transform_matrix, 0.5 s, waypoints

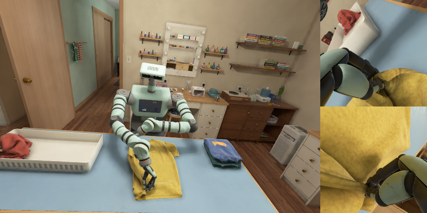R 729 -15 830, 57 -32 -76, 6 94 -34, 0, tips 11 38 102, 18 42 105, 3 44 104. L 405 -124 848, 1 -12 -99, -8 99 -12, 0, tips 16 -37 103, 19 -48 106, 6 -44 104. Base. Camera 1228 -58 1514, -91 12 -41, 8 99 11
right matrix: -0.816 0.063 0.575 0.729 -0.150 0.937 -0.315 -0.015 -0.559 -0.343 -0.755 0.830; gripper: 0.000; thumb: 0.011 0.038 0.102; index: 0.018 0.042 0.105; middle: 0.003 0.044 0.104
left matrix: -0.997 -0.077 0.007 0.405 -0.078 0.990 -0.121 -0.124 0.003 -0.121 -0.993 0.848; gripper: 0.000; thumb: 0.016 -0.037 0.103; index: 0.019 -0.048 0.106; middle: 0.006 -0.044 0.104
base: 0.000 0.000 0.000

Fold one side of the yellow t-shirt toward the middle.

right matrix: -0.816 0.063 0.575 0.729 -0.150 0.937 -0.316 -0.015 -0.559 -0.344 -0.755 0.830; thumb: 0.019 0.070 0.080; index: 0.015 0.017 0.089; middle: 0.004 0.033 0.098
left matrix: -0.997 -0.072 0.005 0.401 -0.071 0.973 -0.219 -0.087 0.011 -0.218 -0.976 0.853; thumb: 0.019 -0.071 0.080; index: 0.015 -0.019 0.090; middle: 0.004 -0.032 0.098
